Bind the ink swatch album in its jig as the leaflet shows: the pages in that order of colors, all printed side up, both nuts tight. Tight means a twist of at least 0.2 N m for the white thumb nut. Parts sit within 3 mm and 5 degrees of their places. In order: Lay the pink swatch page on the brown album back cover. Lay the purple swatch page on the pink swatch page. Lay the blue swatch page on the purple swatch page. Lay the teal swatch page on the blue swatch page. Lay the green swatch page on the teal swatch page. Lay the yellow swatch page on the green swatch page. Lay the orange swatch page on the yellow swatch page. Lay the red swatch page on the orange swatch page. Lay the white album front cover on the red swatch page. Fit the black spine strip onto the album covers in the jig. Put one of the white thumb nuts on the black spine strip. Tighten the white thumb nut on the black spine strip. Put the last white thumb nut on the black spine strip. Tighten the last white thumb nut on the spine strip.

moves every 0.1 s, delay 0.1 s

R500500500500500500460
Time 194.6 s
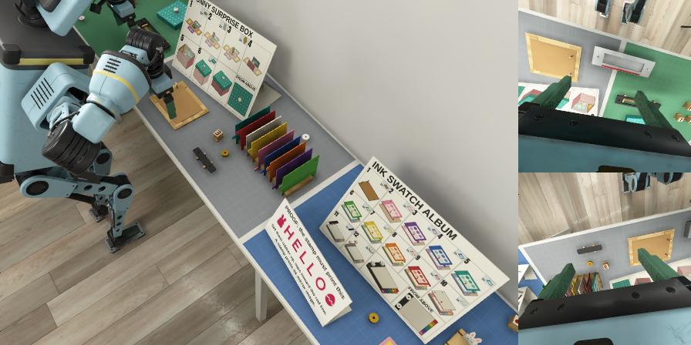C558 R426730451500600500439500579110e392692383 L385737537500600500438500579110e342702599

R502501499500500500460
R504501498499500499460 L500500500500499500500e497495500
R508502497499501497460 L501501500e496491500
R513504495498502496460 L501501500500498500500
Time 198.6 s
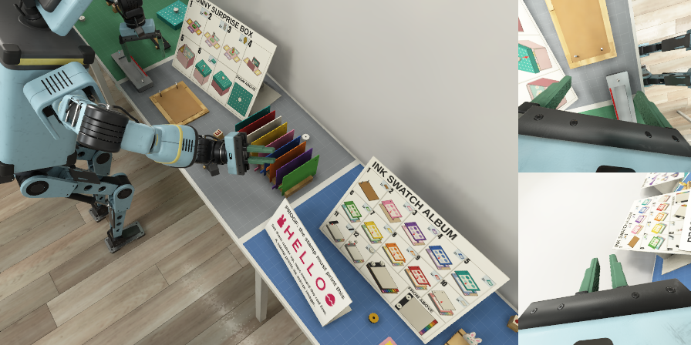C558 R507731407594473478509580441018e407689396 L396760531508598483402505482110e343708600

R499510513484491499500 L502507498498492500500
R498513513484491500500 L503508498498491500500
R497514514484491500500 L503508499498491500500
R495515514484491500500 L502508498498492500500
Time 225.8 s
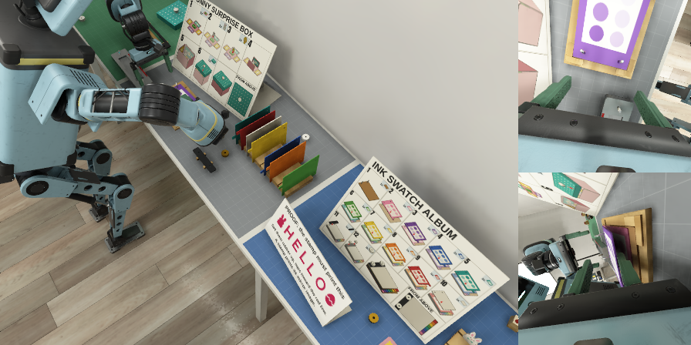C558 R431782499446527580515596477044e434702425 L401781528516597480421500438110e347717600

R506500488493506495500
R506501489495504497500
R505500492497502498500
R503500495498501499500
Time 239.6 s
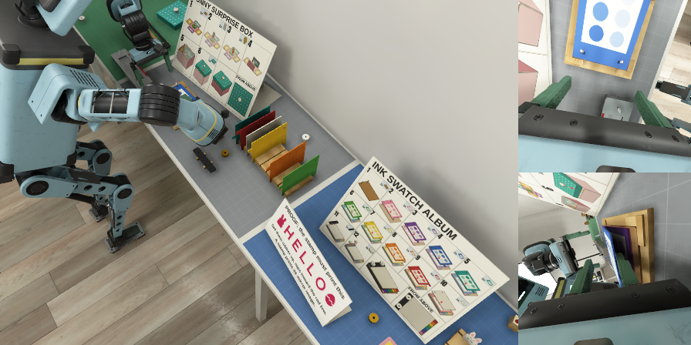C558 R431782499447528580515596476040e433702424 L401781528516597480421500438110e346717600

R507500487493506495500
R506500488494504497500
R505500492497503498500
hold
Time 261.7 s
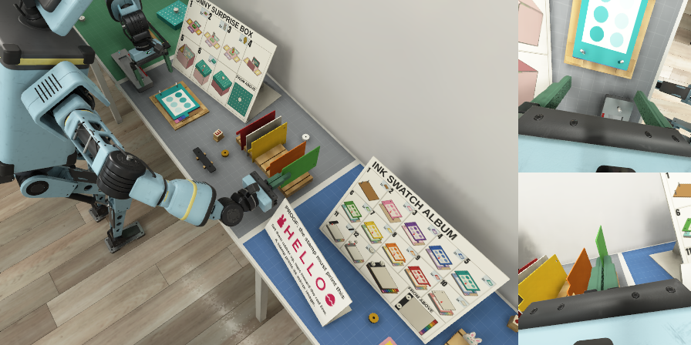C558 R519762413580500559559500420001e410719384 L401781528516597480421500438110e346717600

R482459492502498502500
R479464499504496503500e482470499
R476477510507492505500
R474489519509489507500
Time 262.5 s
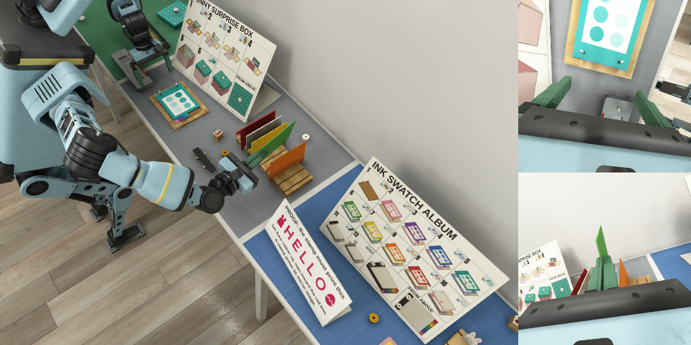C558 R500741419567501574572522434001e400697385 L401781528516597480421500438110e347717600

R476501524509488511500
R476501524508488511500
R477501524507488511500
R477502524506488512500
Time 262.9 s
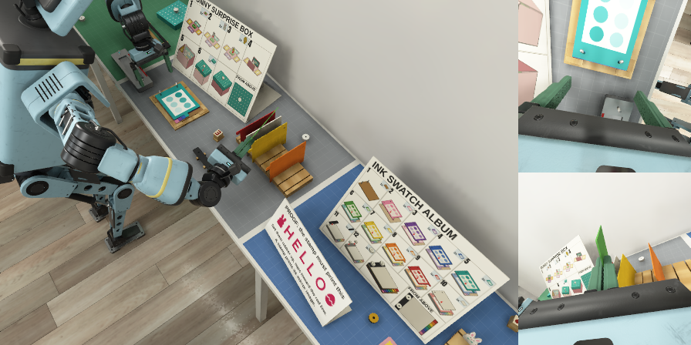C558 R490742429554500584577542451001e399694386 L401781528516597480421500438110e347717600

R477503523506488512500
R477504523506488512500
R477504523505488513500
R478504523505488513500
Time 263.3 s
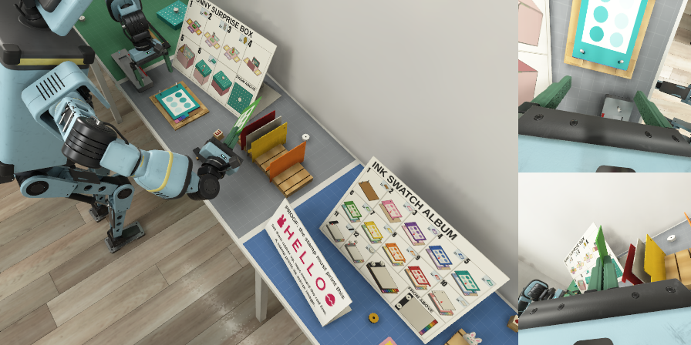C558 R480743440538500592575559469001e401693388 L401781528516597480421500438110e347717600

R478504523504487513500
R478504522503487513500e505502502
R479504522502488513500
R479504521502488512500
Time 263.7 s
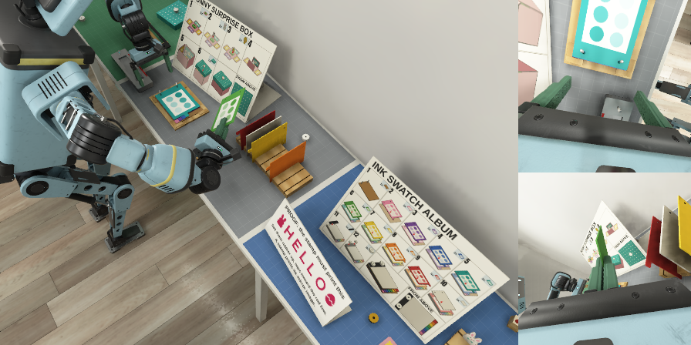C558 R470745449520500598566574486001e403692390 L401781528516597480421500438110e347717600

R479505521502488513500
R479506522501488513500
R479506522499488513500
R479506521498487513500
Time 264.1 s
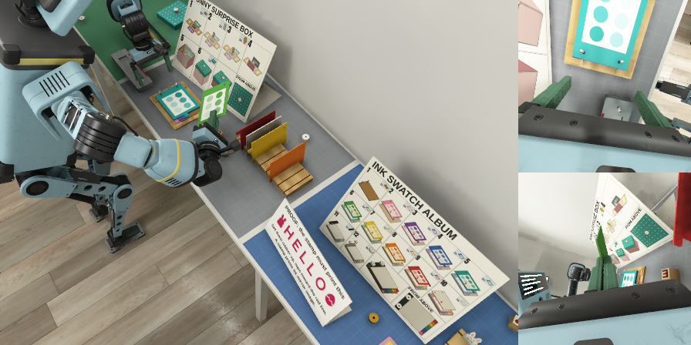C558 R461747459503500600552586498001e406693392 L401781528516597480421500438110e347717600

R480507521497487513500
R480508521497488512500
R479509522496488512500
R480509522495488511500
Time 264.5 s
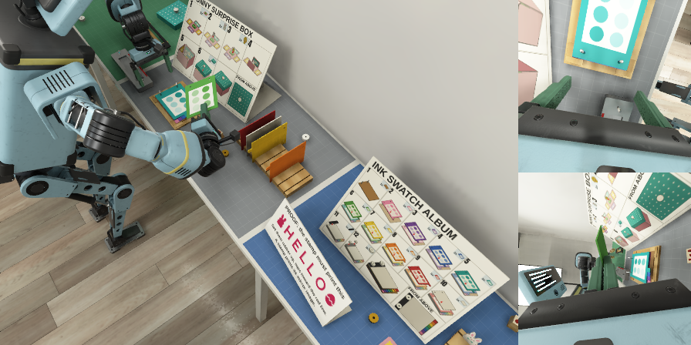C558 R453750468484503599534594503001e411693396 L401781528516597480421500438110e347717600

R480511523494487511500
R480512524493487511500
R479513524492487510500
R478515525491487508500
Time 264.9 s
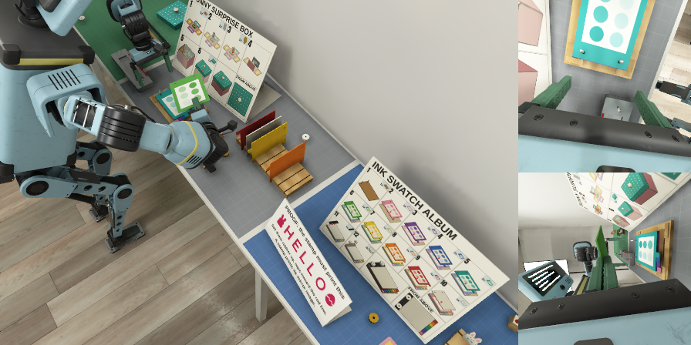C558 R444755478465507593517598500001e417695401 L401781528516597480421500438110e347717600

R478519527490487506500
R479523529490487503500e522501533
R481526530492489500500e523501540
R485528528495493498500
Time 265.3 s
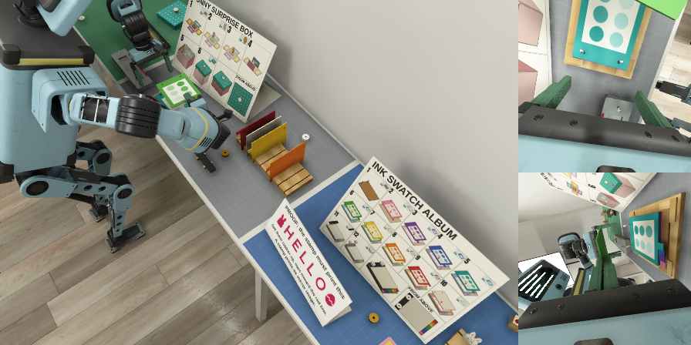C558 R434762490446515583509599488001e425696412 L401781528516597480421500438110e347717600

R490527522497497498500
R495523515
R498517509499500499500
R500511505
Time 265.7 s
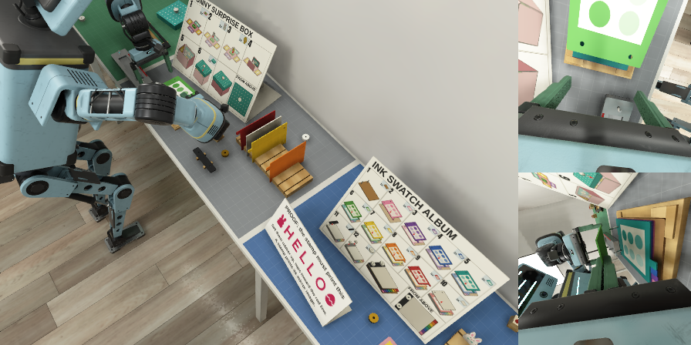C558 R429774500441520578512598484001e432700423 L401781528516597480421500438110e347717600

hold
hold
R500500500
hold
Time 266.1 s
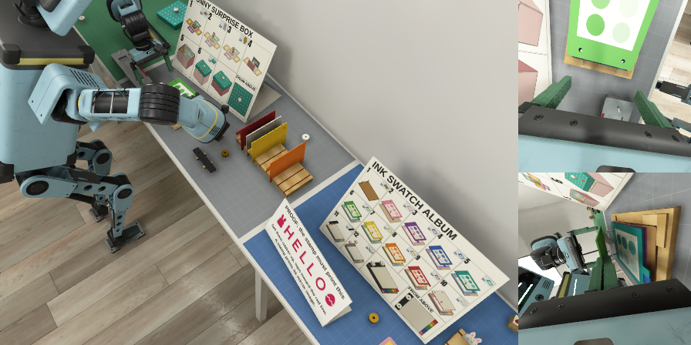C558 R429777501441521578513598483001e434702425 L401781528516597480421500438110e347717600

hold
R500501500
R499503500
R499504500
R500504500
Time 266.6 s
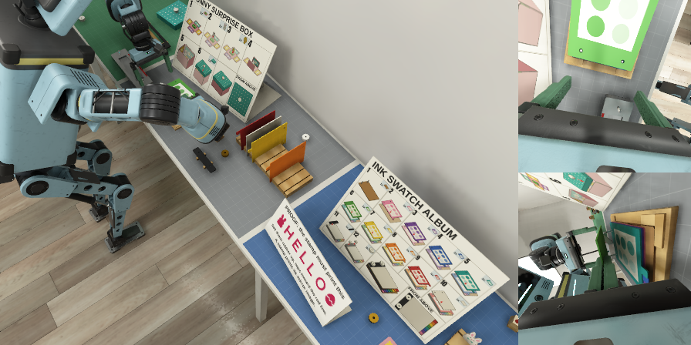C558 R429778501441521578513598483001e434702425 L401781528516597480421500438110e347717600

R500504500
R500505500
R500505500
R500505500
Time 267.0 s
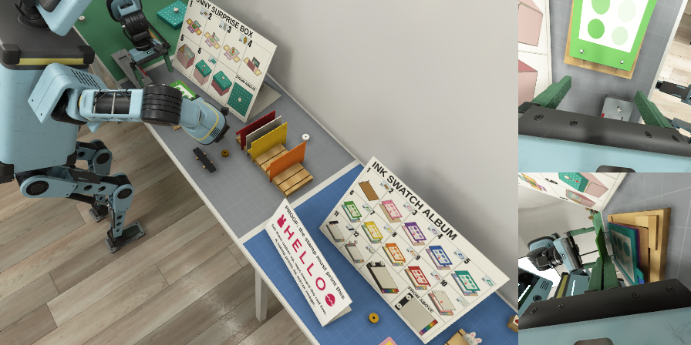C558 R429780501441521578512598483001e434703425 L401781528516597480421500438110e347717600

R500505500
R500505500
hold
hold
